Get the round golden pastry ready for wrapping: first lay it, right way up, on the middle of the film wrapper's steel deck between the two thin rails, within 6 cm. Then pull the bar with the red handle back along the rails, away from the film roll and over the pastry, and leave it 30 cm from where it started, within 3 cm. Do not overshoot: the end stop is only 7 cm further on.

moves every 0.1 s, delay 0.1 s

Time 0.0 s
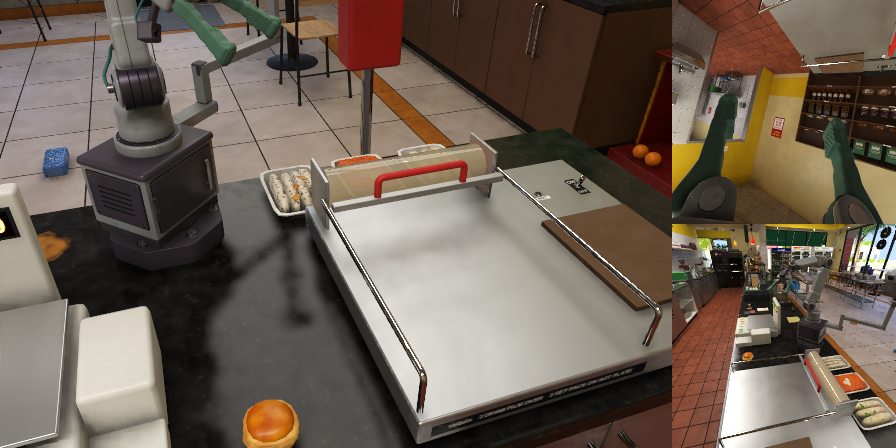C535 R473555422577555467539500592100

hold
R500504494496498504500
R500511484491495509500
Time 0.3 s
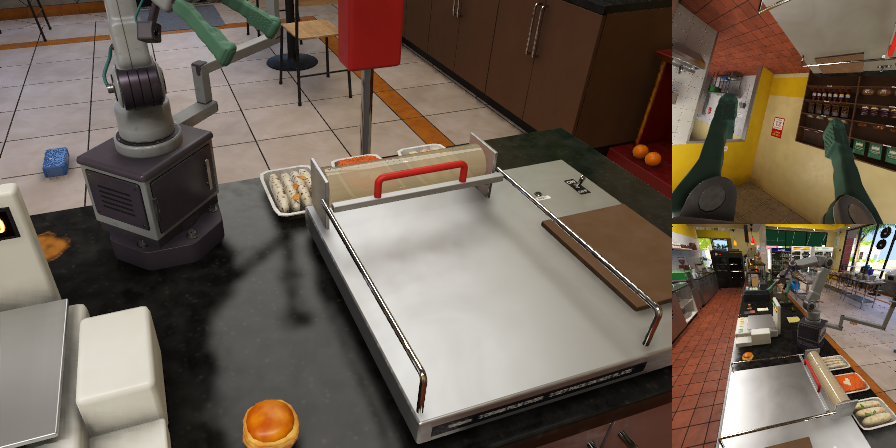C535 R473556421576556467538503593100

R501519474486491515500
R501525467482487520500
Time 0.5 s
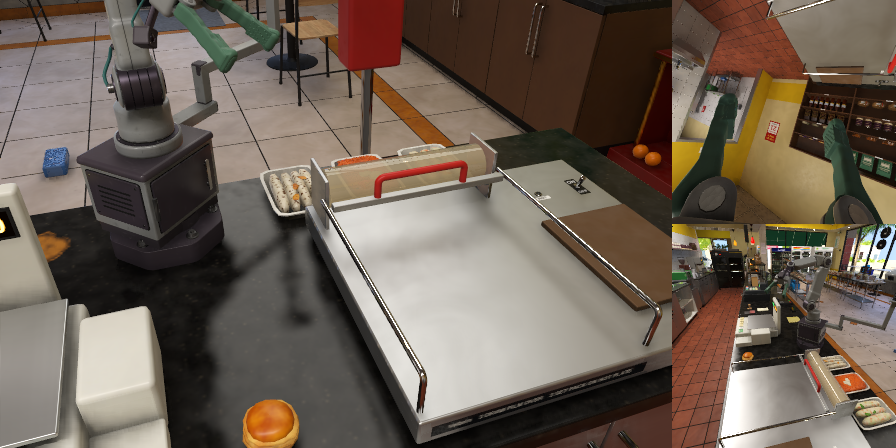C535 R473559416572561466531516594100

R500530463480485523500
R499532462480483523500
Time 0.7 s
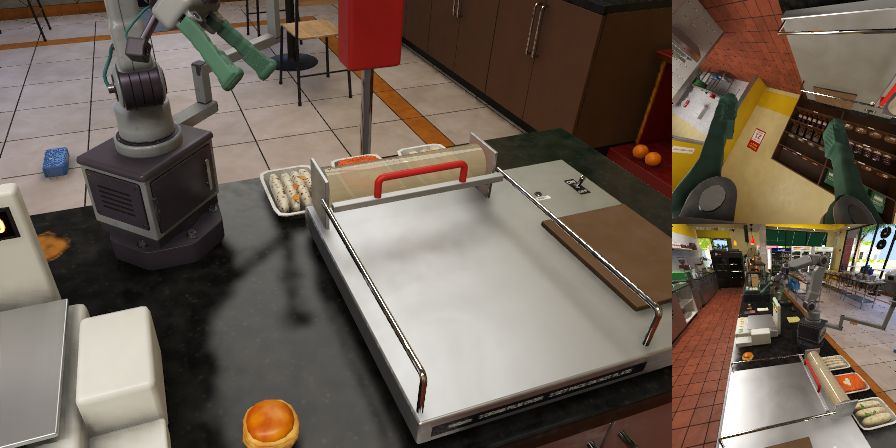C535 R474566408565567465516534593100

R500534463481482523500
R500535464482481523500
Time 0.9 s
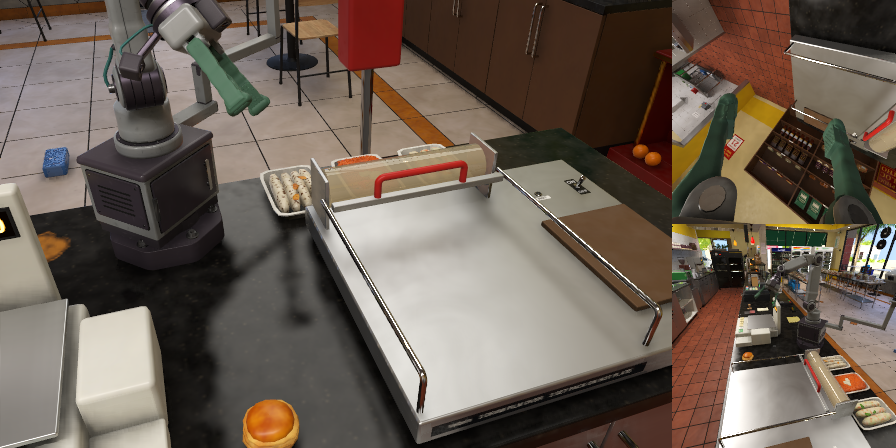C535 R474573400558573463496547588100

R500536466483480523500
R500538467483478523500
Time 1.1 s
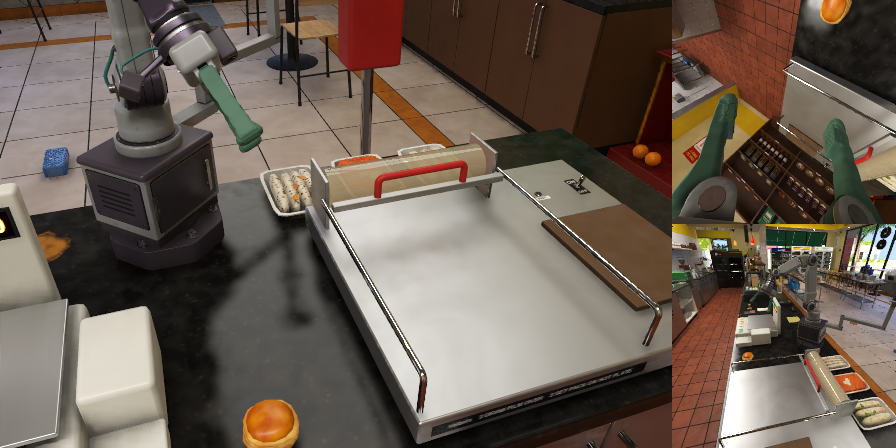C535 R474581392550578462474555579100

R501540469485477522500
R501541470486477521500
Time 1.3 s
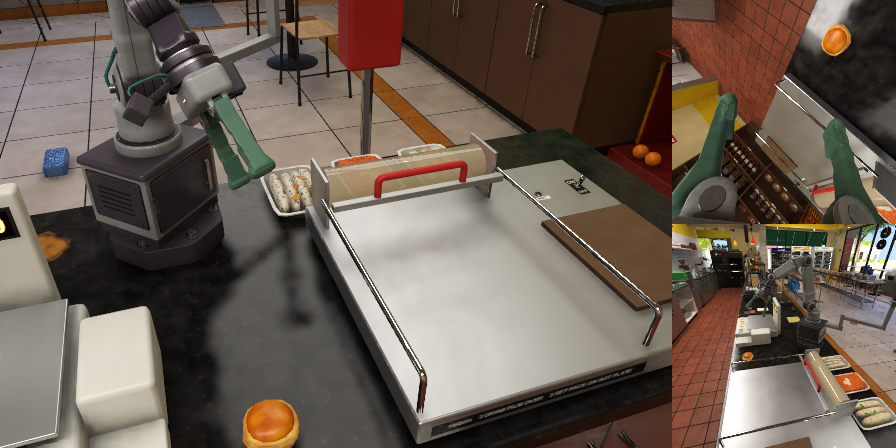C535 R474590386544581461452557566100

R501543472486476521500
R501544474487475521500
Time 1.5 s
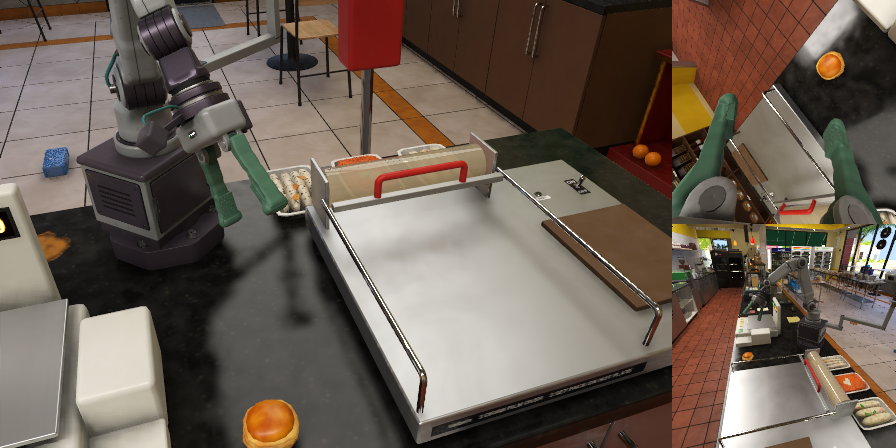C535 R474599379538584460433554550100

R501546476488474521500
R501547479490474520500
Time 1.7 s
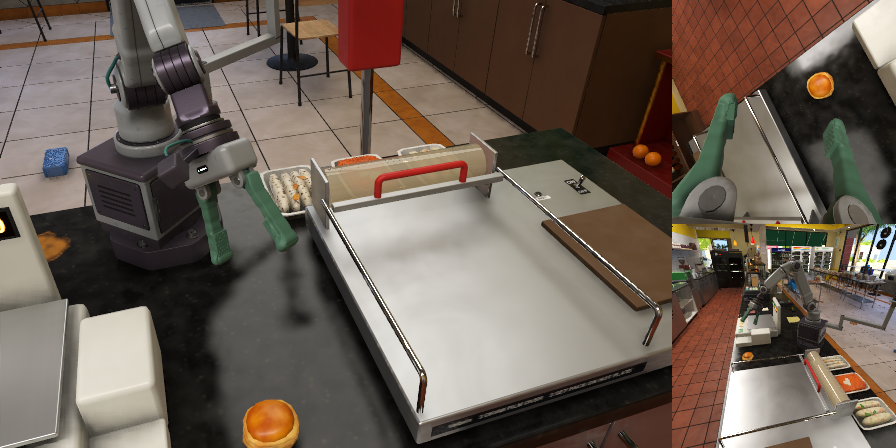C535 R474609374532586460417546531100

R502550482491473519500
R502551484491473518500
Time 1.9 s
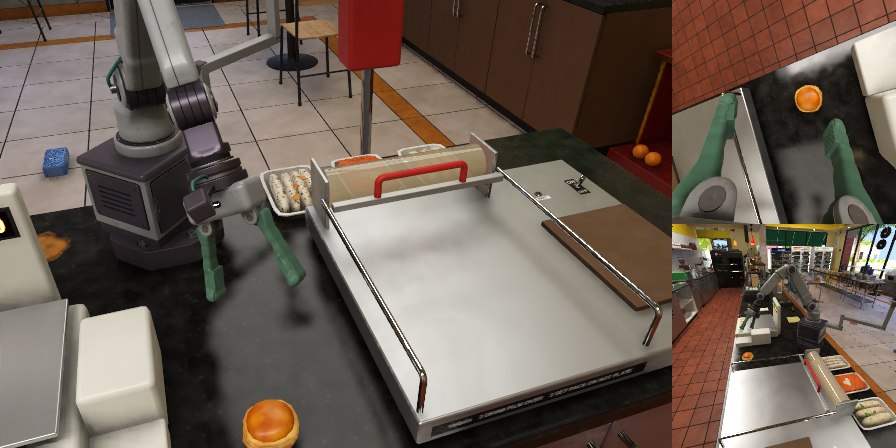C535 R475620370528588460407534511100

R501551487492473516500
R501551490493474515500
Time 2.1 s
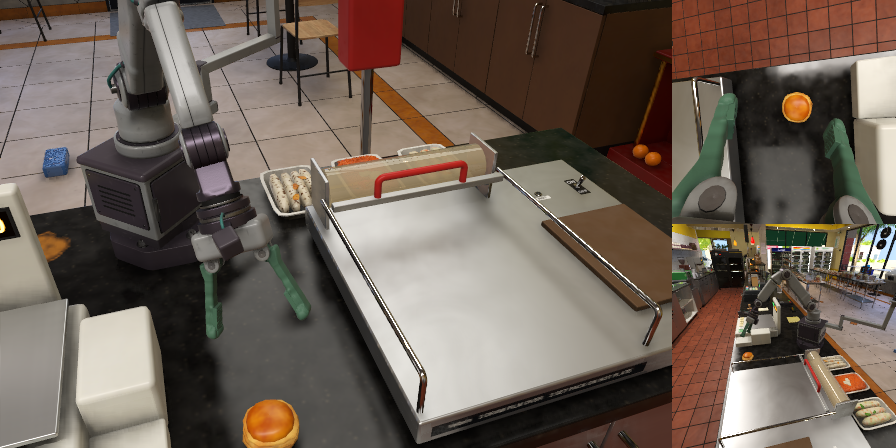C535 R475631367525589461403522489100

R501551493494476514500
R501550497495478512500
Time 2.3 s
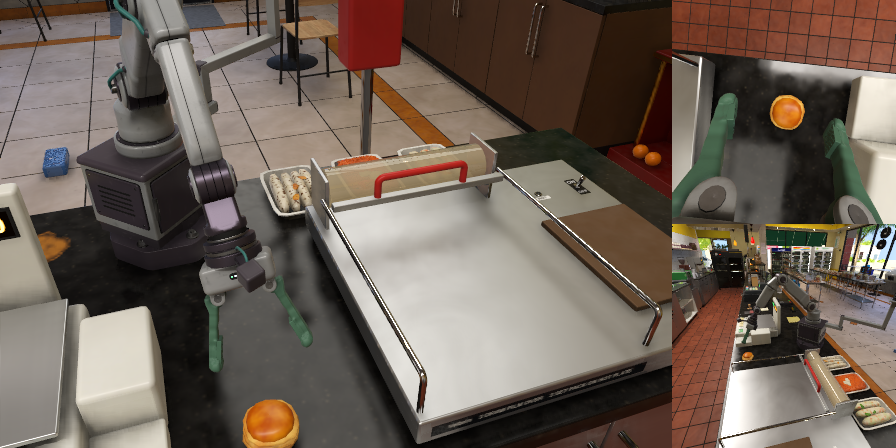C535 R476642365522589461405511471100

R500544499496483509500
R500536500497488506500
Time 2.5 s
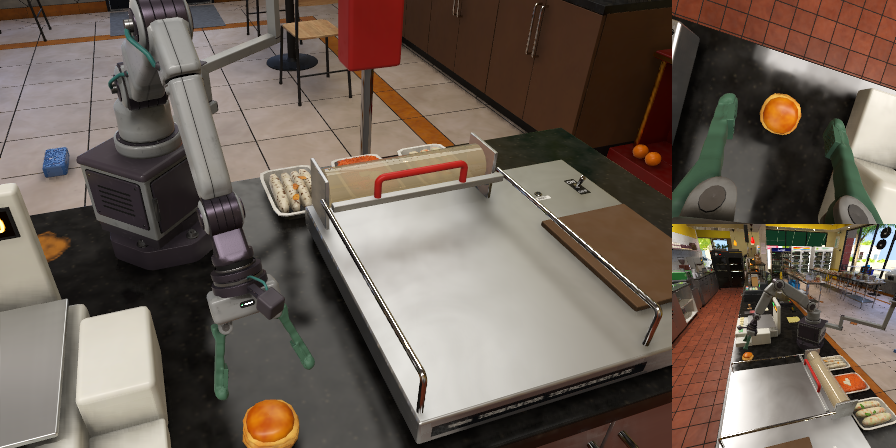C535 R476652365521590461409503458100

R500524501499494503500
R499510501500498501500
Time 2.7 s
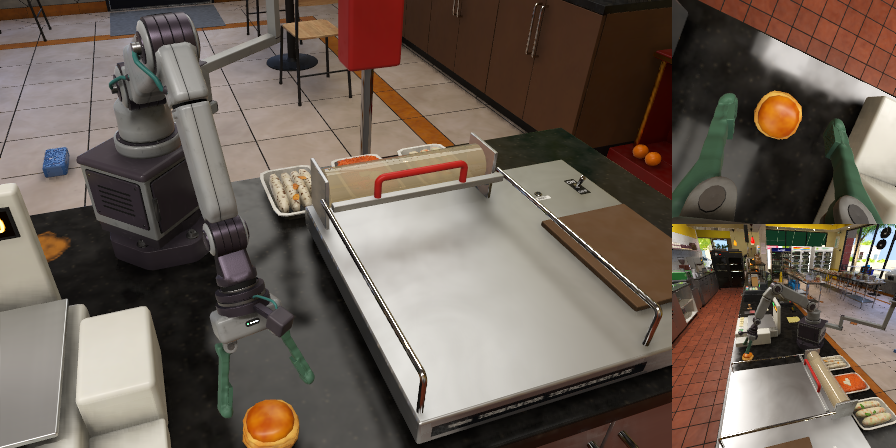C535 R476658365521590462412500453100

hold
hold
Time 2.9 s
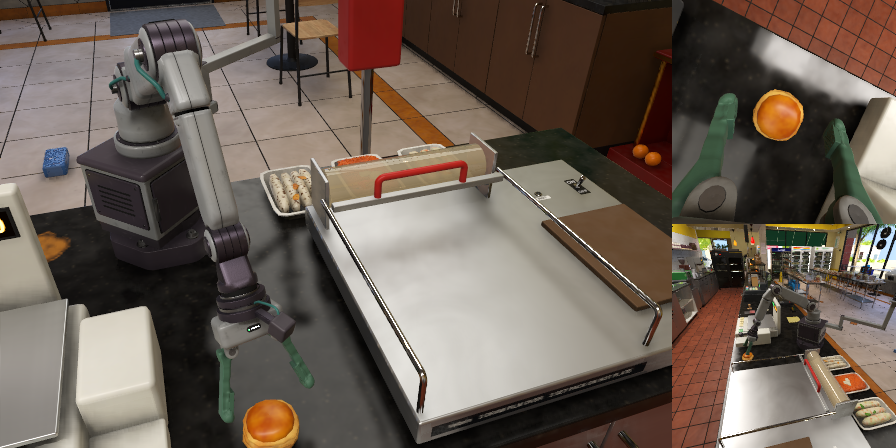C535 R475658365521590462412500452100

R500501500
R501509500
R501518500
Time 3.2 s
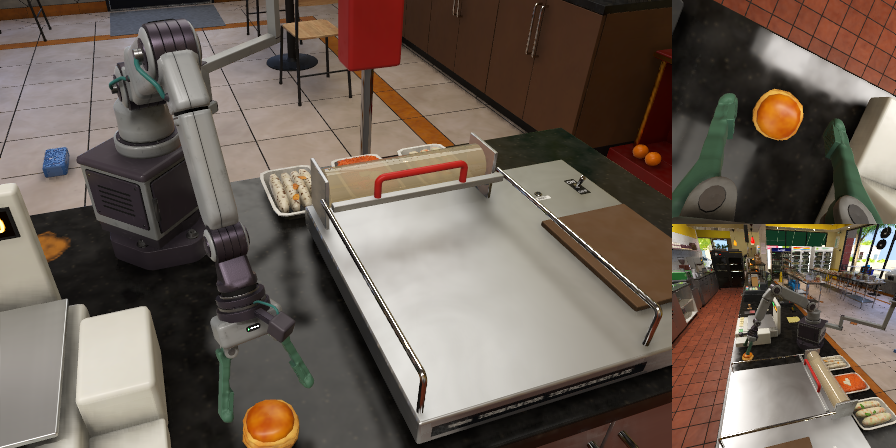C535 R476659365521590462412500453100

R501524500
R501527499
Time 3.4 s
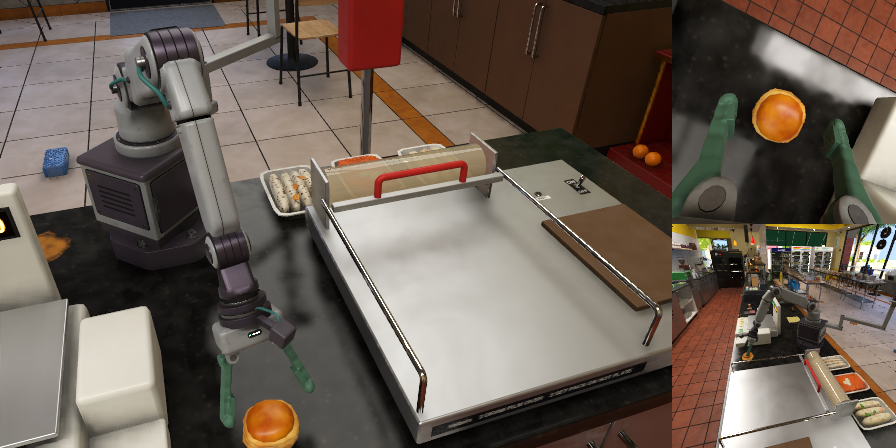C535 R476664365521590462412500453100

R501526499
R501520500
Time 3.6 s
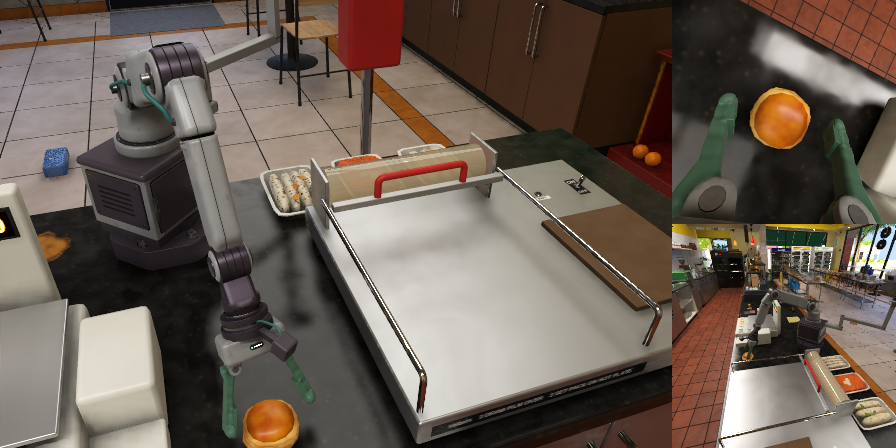C535 R476670365521590462412500453100

R500511500
hold
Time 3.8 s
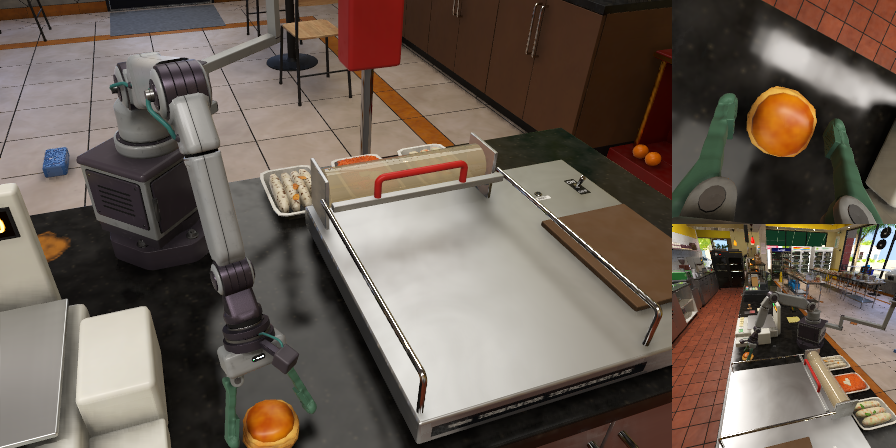C535 R476673365521590462412500453100

R500500500
R500500501500500500475
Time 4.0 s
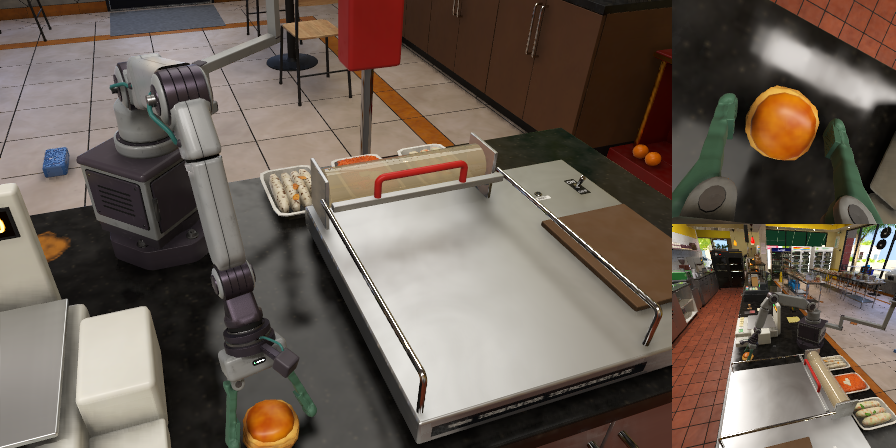C535 R476674365521590462412500453100

hold
R500501500
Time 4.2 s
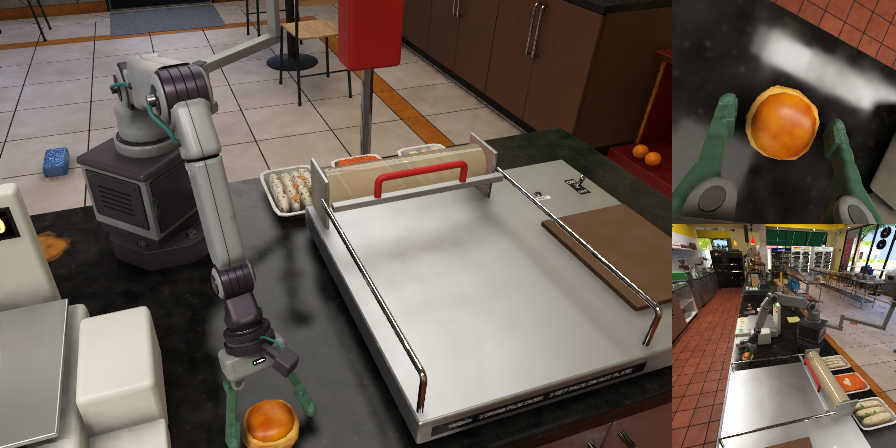C535 R476674365521590462412500453090

hold
hold
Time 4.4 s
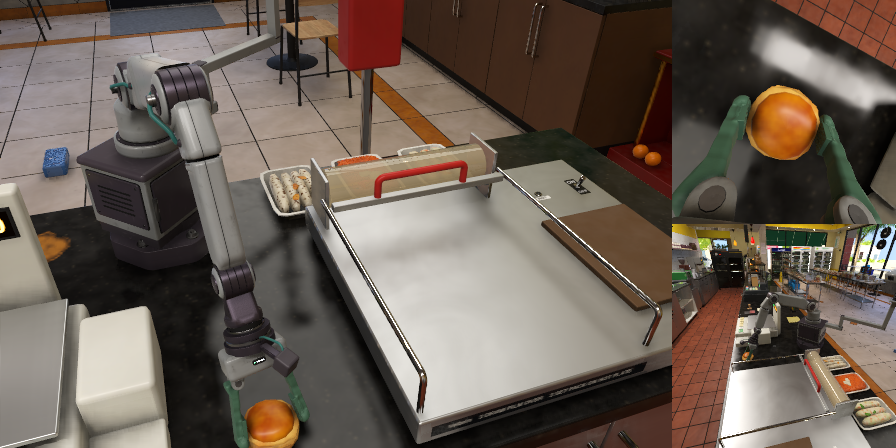C535 R476674365521590462412500453075

R500500500500500500492
hold
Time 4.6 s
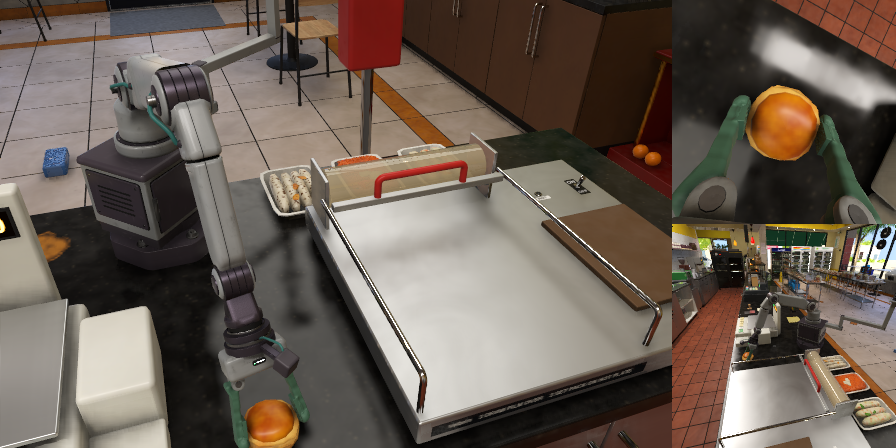C535 R476674365521590462412500453072

R500501500
hold
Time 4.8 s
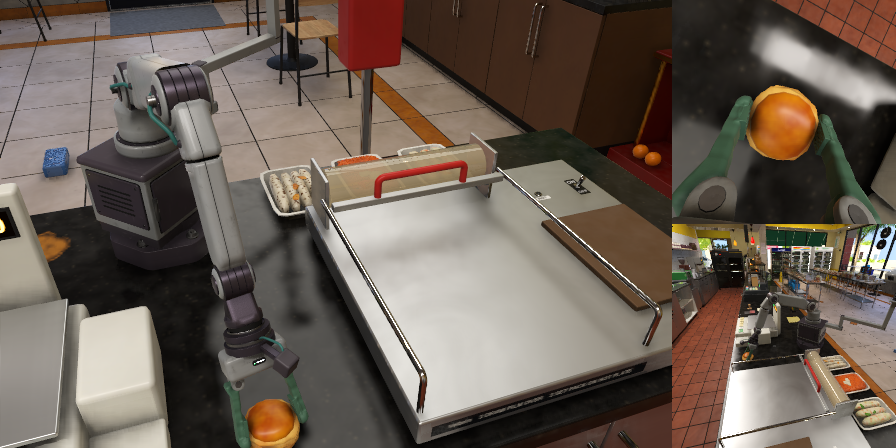C535 R476674365521590462412500453069

hold
R500501500500500500497
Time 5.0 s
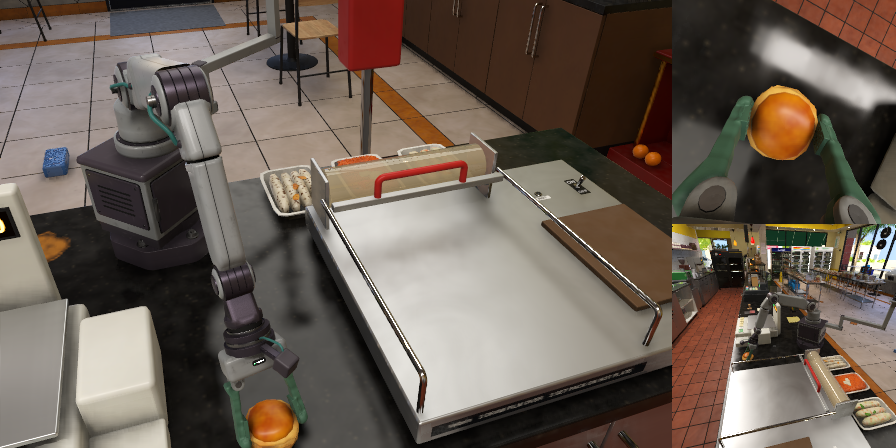C535 R476674365521590462412500452068

R500501500500500500490
R500501500500500500490
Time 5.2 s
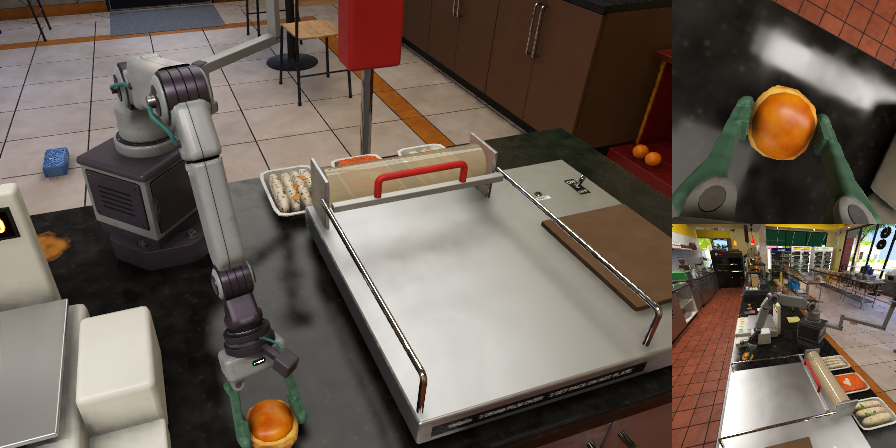C535 R476674365521590462412500452067

hold
hold
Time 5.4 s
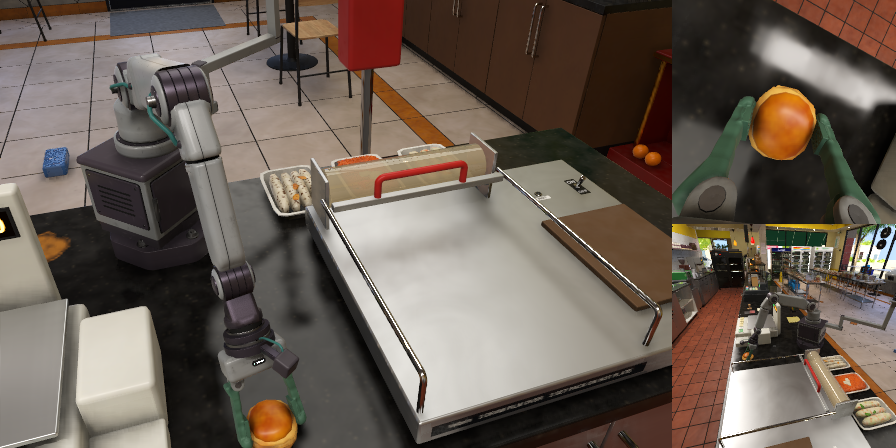C535 R476674365521590462412500452062

hold
hold
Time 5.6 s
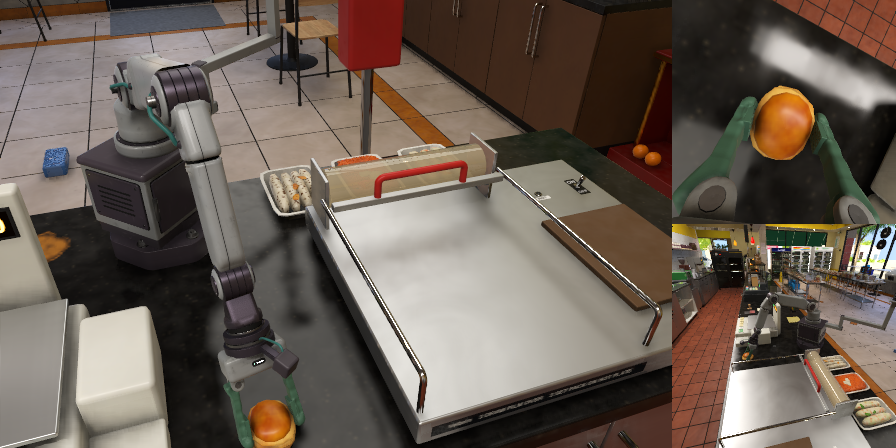C535 R476674365521590462412500452060

R501501500500500500490
hold
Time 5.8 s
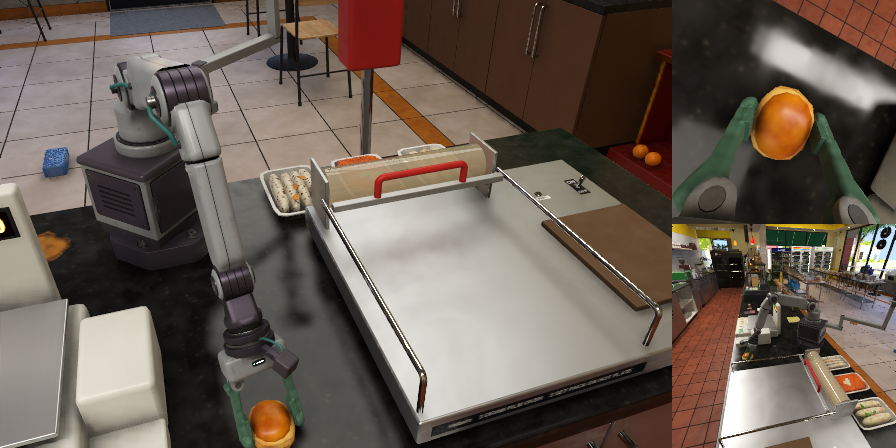C535 R476674365521590462412500452059

hold
R501500501500500500504
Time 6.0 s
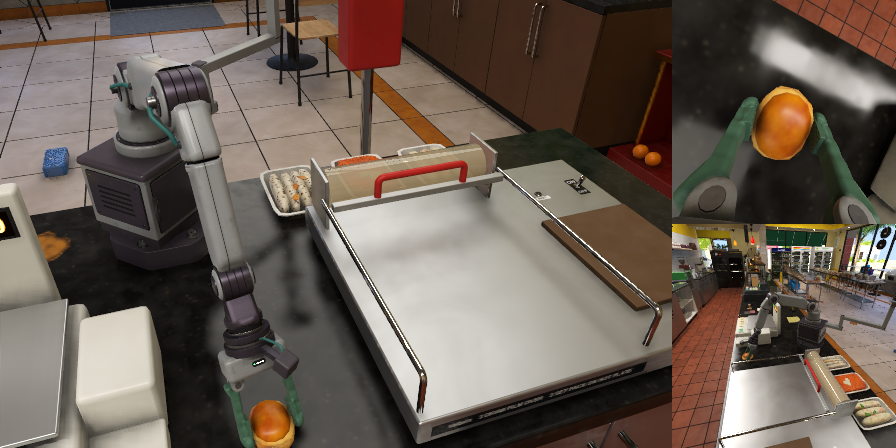C535 R476674365521590462412500452056

hold
R501500500
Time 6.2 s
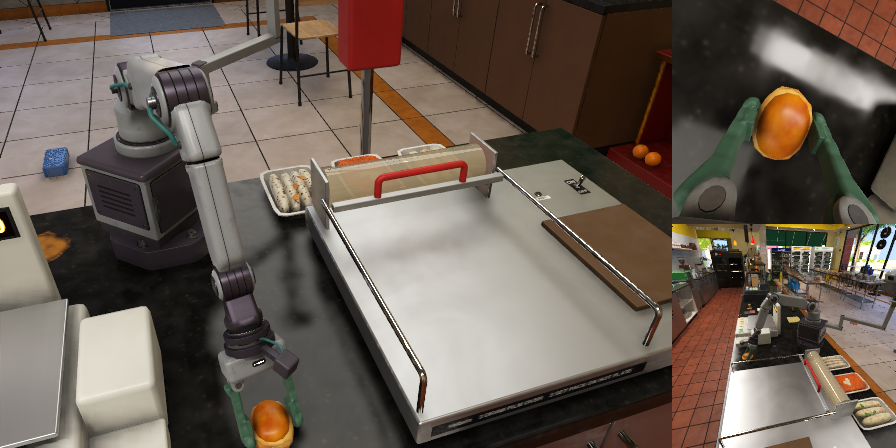C535 R476674365521590462412500452058

hold
R500500500
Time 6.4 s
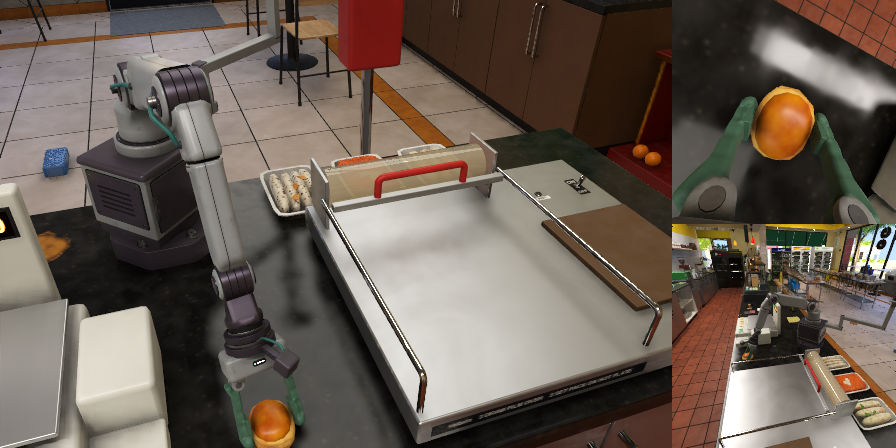C535 R476674365521590462412500452061

R500500500500500500497
R500498500
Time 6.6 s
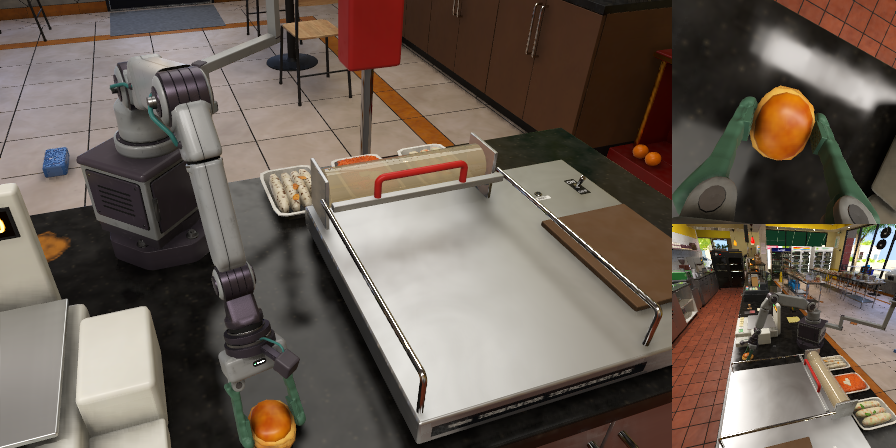C535 R476674365521590462412500452061

R500493500
R501487501500500500496
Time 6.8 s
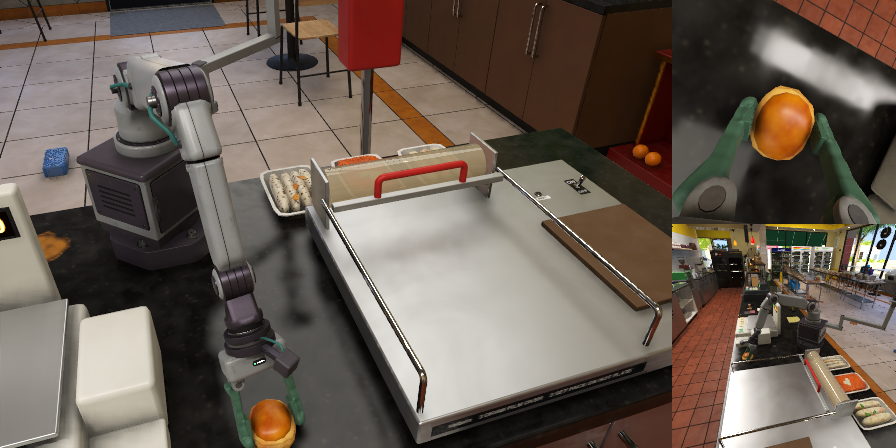C535 R476673365521590462412500452060

R503482502500500500509
R505481503
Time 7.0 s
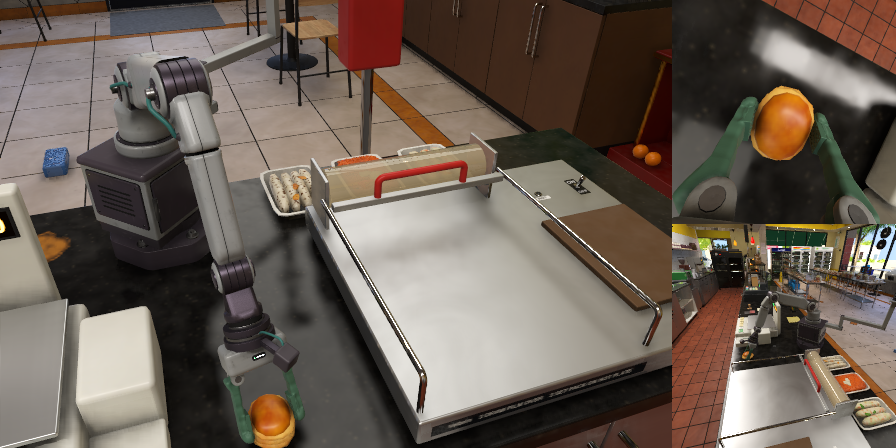C535 R477669366521590462412500452059

R505483505
R505488504
